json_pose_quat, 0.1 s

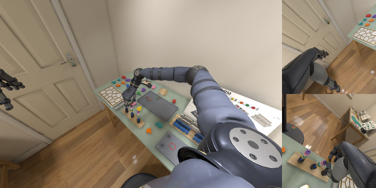R 526 -200 158, -1 0 -100, -25 97 0, 2, tips 17 34 106, 19 57 108, 7 44 65, -10 42 57, -22 41 52. L 549 217 439, 0 0 -100, -100 0 0, 96, tips 15 12 123, 21 -106 124, 4 -106 125, -13 -107 122, -28 -104 102. Base. Head -31 44. Camera 121 -42 667, 62 -37 -69, -51 -86 0
{"right": {"position": [0.526, -0.200, 0.158], "rotation": [0.002, 0.125, -0.992, -0.002], "gripper": 0.002, "thumb": [0.017, 0.034, 0.106], "index": [0.019, 0.057, 0.108], "middle": [0.007, 0.044, 0.065], "ring": [-0.010, 0.042, 0.057], "little": [-0.022, 0.041, 0.052]}, "left": {"position": [0.549, 0.217, 0.439], "rotation": [0.001, 0.707, -0.707, 0.000], "gripper": 0.096, "thumb": [0.015, 0.012, 0.123], "index": [0.021, -0.106, 0.124], "middle": [0.004, -0.106, 0.125], "ring": [-0.013, -0.107, 0.122], "little": [-0.028, -0.104, 0.102]}, "base": [0.000, 0.000, 0.000], "head": [-0.538, 0.759]}

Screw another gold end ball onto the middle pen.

{"right": {"position": [0.525, -0.200, 0.150], "rotation": [0.001, 0.125, -0.992, -0.001], "gripper": 0.000, "thumb": [0.018, 0.036, 0.105], "index": [0.019, 0.053, 0.106], "little": [-0.021, 0.041, 0.052]}, "head": [-0.535, 0.760]}
